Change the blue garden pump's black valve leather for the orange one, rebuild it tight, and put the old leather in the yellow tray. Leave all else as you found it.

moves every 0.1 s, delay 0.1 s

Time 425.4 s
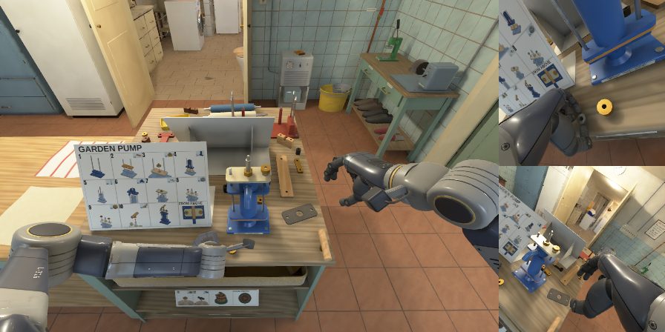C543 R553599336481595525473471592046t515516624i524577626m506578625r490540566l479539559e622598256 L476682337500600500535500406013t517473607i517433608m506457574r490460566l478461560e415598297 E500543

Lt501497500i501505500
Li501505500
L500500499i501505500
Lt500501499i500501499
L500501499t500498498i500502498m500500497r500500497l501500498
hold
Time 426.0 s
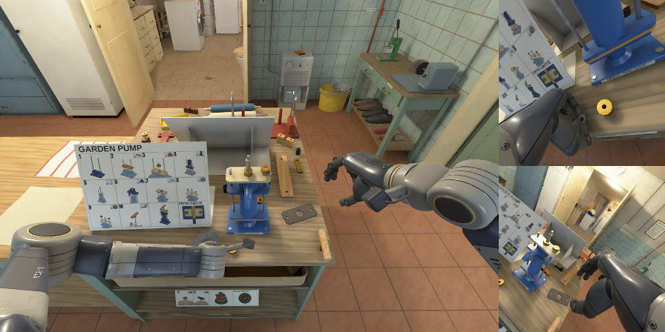C542 R553599336481595525473471592046t515516624i524577626m506578625r490540566l479539559e622598256 L476682338500600500535500406008t518471607i518438608m506457574r490460566l478461560e416598297 E500543

L500501499t500495499i500504499m500500497r500500497l501499497
Lt500497499m500500497r500500497l501500497
L499501499m500500497r500500497
R500499499 Li501504499m500500497r500500497l500500498
Lm500500497r500500497l500500498
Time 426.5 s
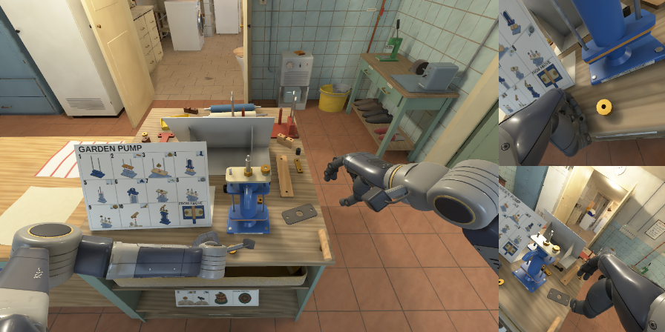C542 R553599336481595525473471592046t515516624i524577626m506578625r490540566l479539559e622598257 L476682338500600500535500406006t518469606i518438607m506457570r490460562l479461556e416599297 E500543

hold
Lm500500497r500499498l500499498
hold
L500501499
Lm500499499r500499499l500499499
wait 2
L500489499r499499499
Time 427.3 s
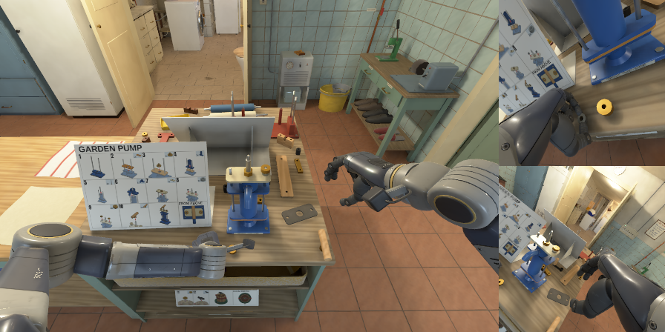C542 R554599336481595525473471592046t515516624i524577626m506578625r490540566l479539559e622598257 L476682338500600500535500406007t518469606i518438607m506456564r490459557l478459552e416599297 E500543

L500476499
L499469500e493485504
R499499498 L499467500e493483504
L499463501e493482504
L500459502e494481505
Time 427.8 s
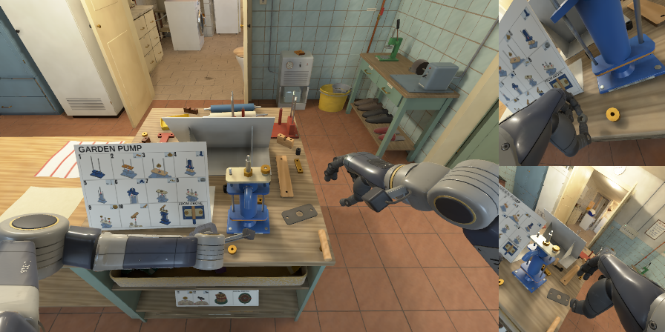C543 R553599336481595525473471592046t515516624i524577626m506578625r490540566l479539559e622598256 L476669338500600500535500406007t518468606i518438608m506456564r490458557l478459552e413593298 E500543

L501453503e494477506
L501447504e495473507
L501446506500502500500e494473505
L502447507500505500500e493473503
L502448507500510500500e491471500
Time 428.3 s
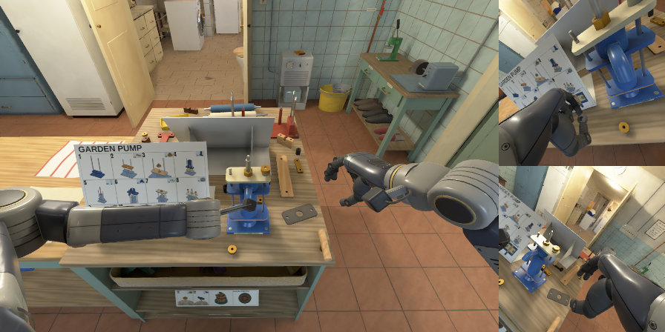C543 R553599336481595525473471592046t515516624i524577626m506578625r490540566l479539559e622598256 L477642341500600500533500406007t518468606i518438608m506456564r490458557l478459552e409580300 E500543

L503448507500515500500e490471497
L503448508500517500500e487470494
L504450510500516500500e491473495
Re500499499 L509461520500513500500e502481502
L515474532500508500500e513489510
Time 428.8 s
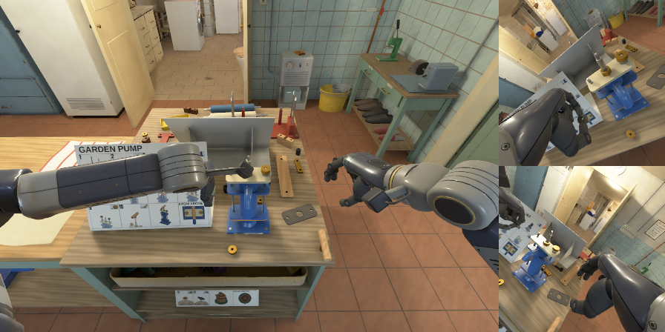C543 R553599336481595525473471592046t515516624i524577626m506578625r490540566l479539559e622598256 L479617345500600500509500400007t518468606i518438608m506456564r490458557l478459552e404565299 E500543

L520487540500504499500e522495516
L521495543e527500518
L517502536e524503515
L511506525e520503511
L504509512501500500500i501505497e510507506
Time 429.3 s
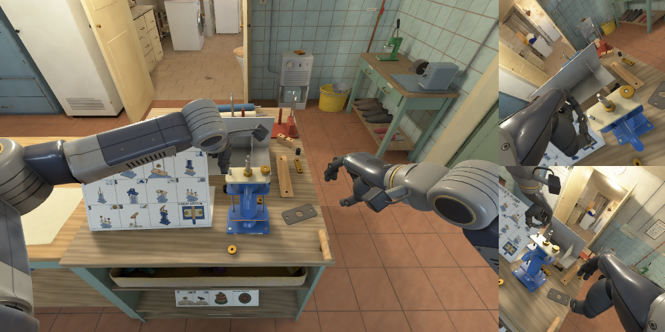C543 R553599336481595525474471592046t515516624i524577626m506578625r490540566l479539559e622598256 L489610366500600499501499400007t518468606i518438608m506456564r490458557l478459552e415562306 E500543

L500512502e503508502
L499508498
hold
hold
hold
hold
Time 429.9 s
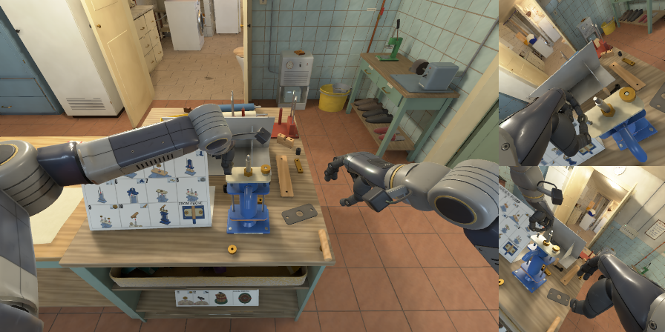C543 R553598336481595525473471592046t515516624i524577626m506578625r490540566l479539559e623597256 L490613369500600500501500400006t518468606i519438608m506456564r490458557l478459552e417563308 E500543

L499500498
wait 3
L499501498
L499502498
hold
hold
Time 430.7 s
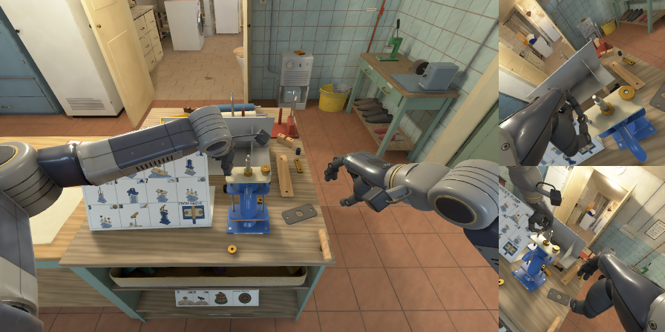C543 R553598336481595525473471592046t515516624i524577626m506578625r490540566l479539559e623597256 L489614368500600500501500400006t518468606i519438608m506456564r490458557l478459552e417564308 E500543

L500499499
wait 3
L499500499
L498501499
L498502499
L499502498
L501501498
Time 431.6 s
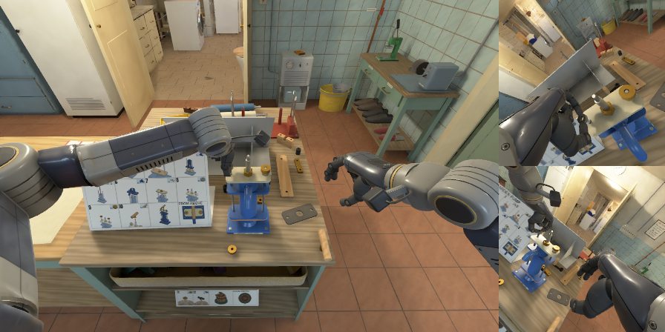C543 R553598336481595525473471592046t515516624i524577626m506578625r490540566l479539559e623597256 L489615368500600500501500400006t518468606i519438608m506456564r490458557l478459552e417564308 E500543

hold
L500500500
L499501500
L499502499
hold
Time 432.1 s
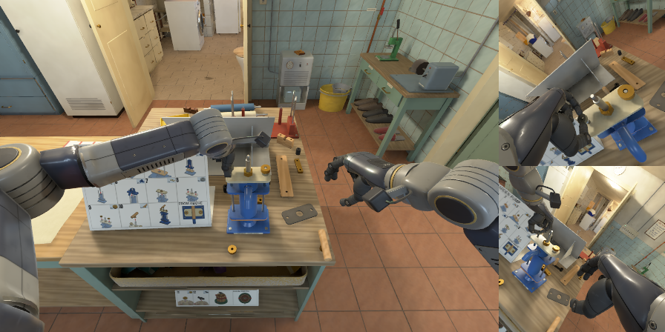C543 R553598336481595525473471592046t515516624i524577626m506578625r490540566l479539559e623597256 L490616368500600500501500400006t518468606i519438607m506456564r490458557l478459552e417565308 E500543

L499500499
L499500499
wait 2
L500502499
L500505499
L500506499
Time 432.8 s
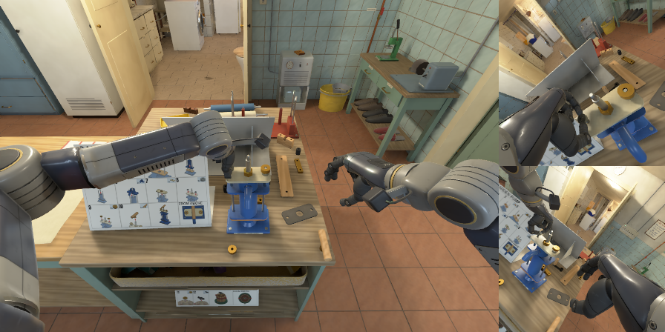C543 R553598336481595525473471592046t515516624i524577626m506578625r490540566l479539559e623597256 L490617369500600500501500400006t518468606i519438607m506456564r490458557l478459552e417565308 E500543

L499506499
L499504498
L499502498
L500501498
L500501498
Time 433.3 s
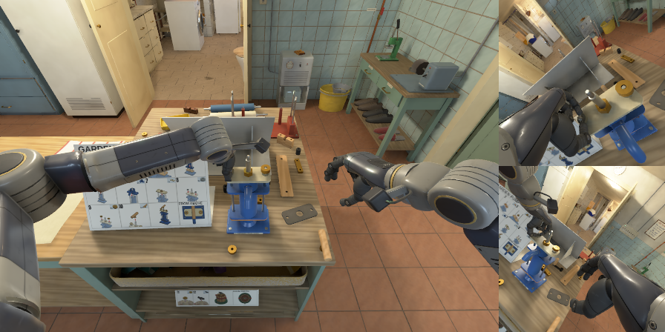C543 R553598336481595525473471592046t515516624i524577626m506578625r490540566l479539559e623597256 L489620368500600500501500400006t518468606i519438607m506456564r490458557l478459552e417567307 E500543

L500501498
L500501499
L500502499
hold
hold
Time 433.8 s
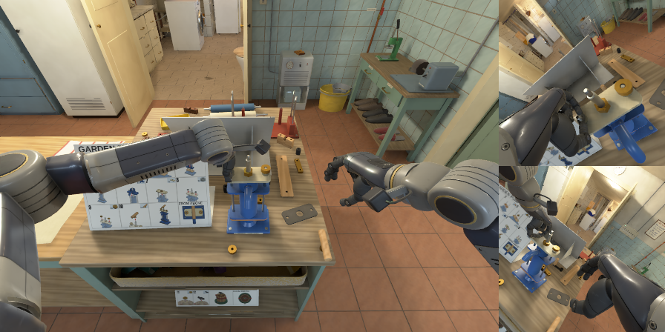C543 R553598336481595525473471592046t515516624i524577626m506578625r490540566l479539559e623597256 L490621368500600500501500400006t518468606i519438607m506456564r490458557l478459552e418568308 E500543

hold
L500500499t500499500i500503499
Lt501500500i500501500
Lt500502500i500498500
Lt500503500i500497500
Lt500505501i500496500
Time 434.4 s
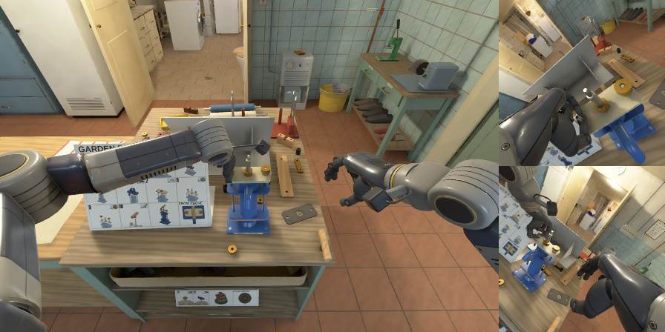C543 R553598336481595525473471592046t515516624i524577626m506578625r490540566l479539559e623597256 L490621368500600500501500400008t518470606i518437608m506456564r490458557l478459552e418568308 E500543

Lt499508500i499492500m500501503r500500502l500500502
Lt499507501m500501506r500500504l501502503
Lt499505500i499495500m500501507r500501503l501502504
Lm500500506r501503504l500501502
Li499499500m500500504r500502504l500500502
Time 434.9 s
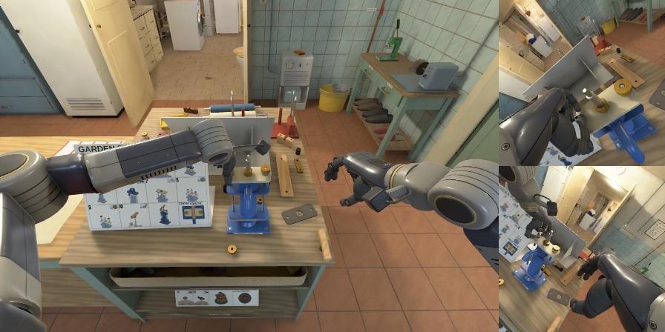C543 R553598336481595525473471592046t515516624i524577626m506578625r490540566l479539559e623597256 L490621368500600500501500400021t517479607i517428608m506457570r490459560l479460555e418568308 E500543

L499493499m500500503l500500502
L500483499r500500502
L498478495i500499500r500500502l500500502e499486500
L494480488
L486485478t499503500i499497500r500499501l500500502
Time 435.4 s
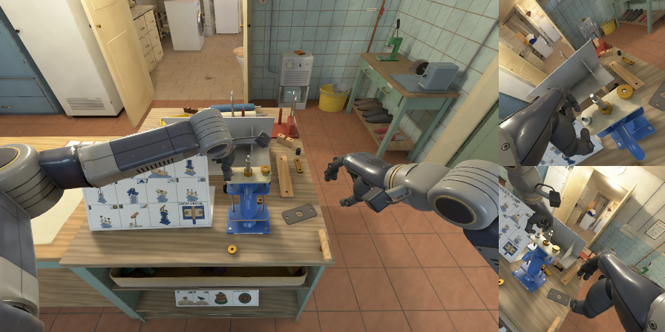C543 R553599336481595525474471592046t515516624i524577626m506578625r490540566l479539559e622598256 L489614367500600500501500400022t517479607i517427608m506457574r490461565l478460558e417565307 E500543

L480491467r500499501
L477499459499499500500t499504500i499496500e473499482
L480510454499497500500i500497500l501500500e475502483
L486523458500495501500e485510488
L493535468500493501500e496518496
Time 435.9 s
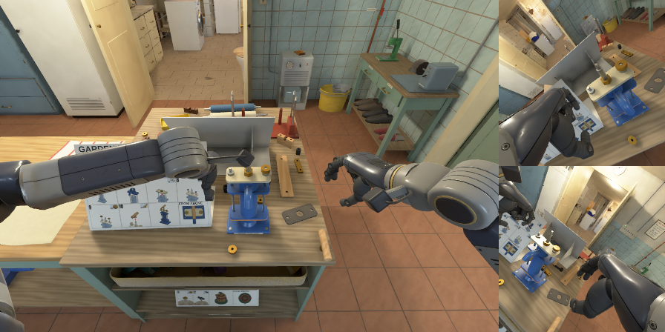C542 R554598336481595525473471592046t515516624i524577626m506578625r490540566l479539559e623598256 L480614348500600501504500400028t516483607i516423608m506457574r490460566l479460559e405563300 E500543

L498543476499492500500e504522501
L502546480499491500500e508525504
L506547485500492500500e513528506
L510549491500494500500e517529507
L513549498500496500500e520529507
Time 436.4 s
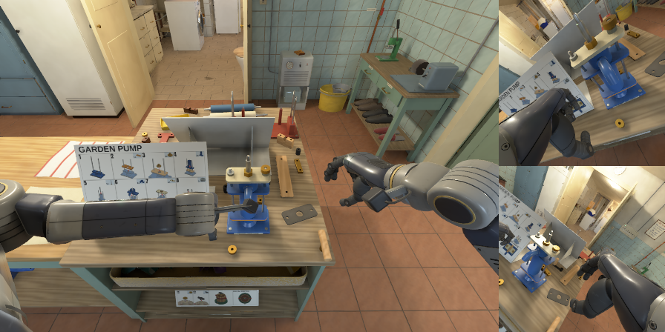C543 R553599336482595525473471592046t515516624i524577626m506578625r490540566l479539559e623598256 L481639337500600500518500402029t516484607i516422608m506457574r490460566l479460559e407575300 E500543

L515547503e522527506
L516545506e521524505
L514543506e521522503
L512536504e518519502
L509525503e514513501
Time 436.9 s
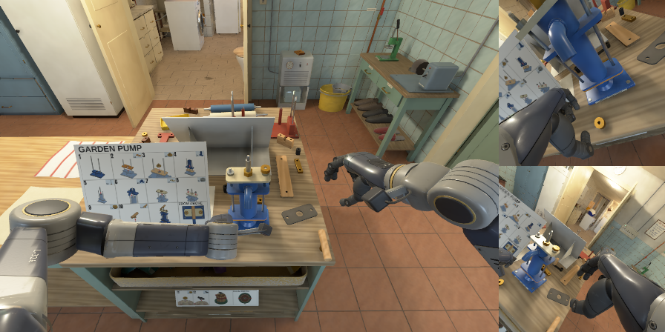C543 R553599336481595525473471592046t515516624i524577626m506578625r490540566l479539559e622598256 L488664339500600500521500402029t516484607i516422608m506457574r490460566l479460559e418590303 E500543

L505514502
L501505500
hold
hold
hold
Lt500500501i500499502m500500501
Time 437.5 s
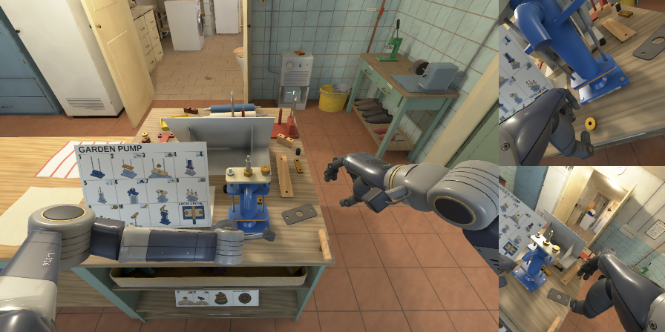C543 R553599336481595525473471592046t515516624i524577626m506578625r490540566l479539559e622598256 L491669340500600500521500402029t516484607i516422608m506457574r490460566l479460559e422594303 E500543

Lt502504508i500493510m499499512
Lt502514515i502483516m498485535
Lt498523515i506476514m499463547
Lt499524508i505481506m501442537
Lt499515502i506491500m502456518
Lt500506499i503498499m501472502
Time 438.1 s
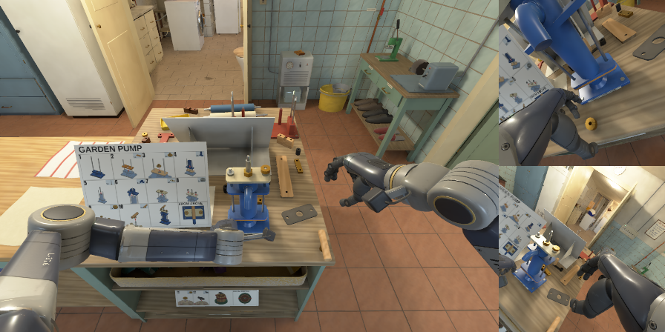C543 R553599336481595525473471592046t515516624i524577626m506578625r490540566l479539559e622598256 L491669340500600500521500402080t515505624i521396625m505424622r490460566l479460559e422594303 E500543

L500500499t499502499m500488499
hold
hold
Lt500501500
hold
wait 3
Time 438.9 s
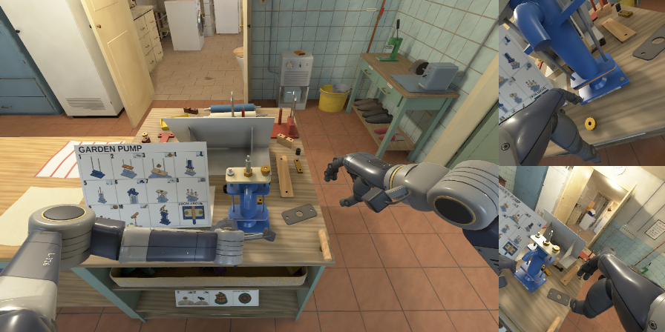C543 R553599336481595525473471592046t515516624i524577626m506578625r490540566l479539559e622598256 L491669340500600500521500402096t515513623i523399626m506394625r490460566l479460559e422594303 E500543

hold
L498505499t500486502i500506500m500509501
L498509498t500482502i500509500m500513501
L498507498m500512500
L499503499t500489500i501508499m500511500
L499505499t500489500i501510500m500511500
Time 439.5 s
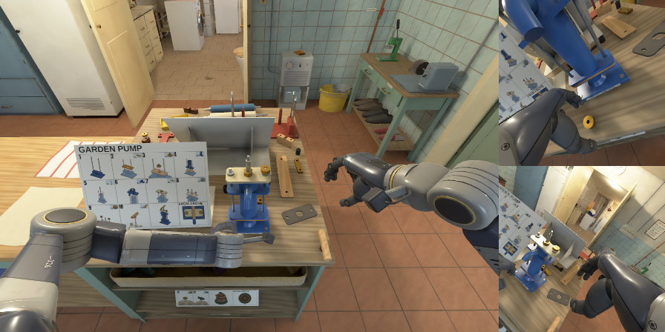C543 R553599336481595525473471592046t515516624i524577626m506578625r490540566l479539559e622598256 L490672340500600500521500402075t515497625i523407626m506405626r490460566l479460559e422595302 E500543

L499510498t500488500i500511500m500512500
L499511499t500496500i500511500m500512500
L499509500t500498500i500504500m500505500
L499505499t500498500i500505500m500505500
hold
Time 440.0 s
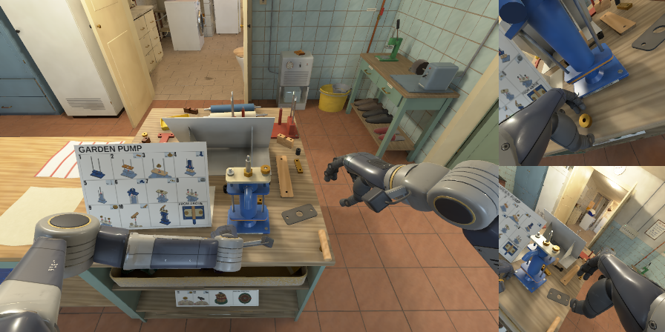C543 R553599336481595525473471592046t515516624i524577626m506578625r490540566l479539559e622598256 L490677340500600500521500402050t515486625i524421626m506421626r490460566l479460559e423598301 E500543

Lt500500499i500501500m500501500
Lt500495499i500504499m500504499r500500499
Lt500497500i500504500m500504500r500500501
Lt500496500i500505500m500505500r500500501
Lt500496500i500504500m501504500r500500501
Lt500496500i500505500m501505500
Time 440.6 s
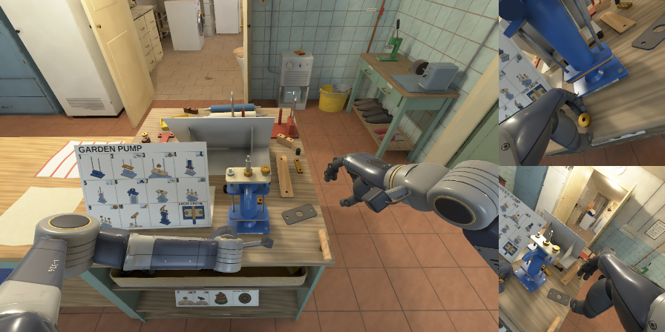C543 R553599336481595525473471592046t515516624i524577626m506578625r490540566l479539559e622598256 L490677340500600500521500402039t515481624i524427626m506427625r490460566l479460559e423598301 E500543

Lt500496500i500505500m500505500
Lt500496500i500505500m500505500
Lt499496500i500505500m500505500
Lt499496500i500506500m500505500
Lt500496500i500506500m500505500
